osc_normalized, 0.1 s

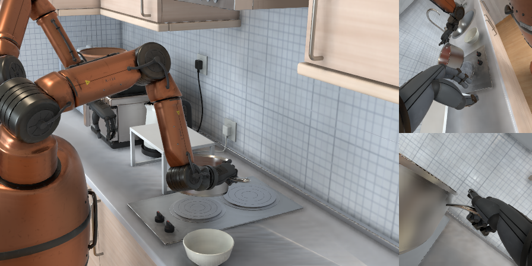R 578 -145 157, 53 30 -79, 82 2 57, 0, tips 45 84 65, 18 33 56, 4 35 52, -11 35 46. L 335 220 227, 0 0 -100, -51 86 0, 24, tips 13 -21 104, 20 -58 105, 5 -57 105, -8 -34 55. Camera -174 -1294 776, 47 82 -32, 87 -49 1

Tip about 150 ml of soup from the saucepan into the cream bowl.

[-0.015, -0.048, 0.021, 0.000, 0.000, 0.000, 1.00, 0.000, 0.000, 0.000, 0.000, 0.000, 0.000, 0.000, 0.000, 0.000, 0.000, 0.000, 0.000, 0.000, 0.000, 0.000, 0.000, 0.000, 0.000, 0.40, 0.000, 0.000, 0.000, 0.000, 0.000, 0.000, 0.000, 0.000, 0.000, 0.000, 0.000, 0.000]
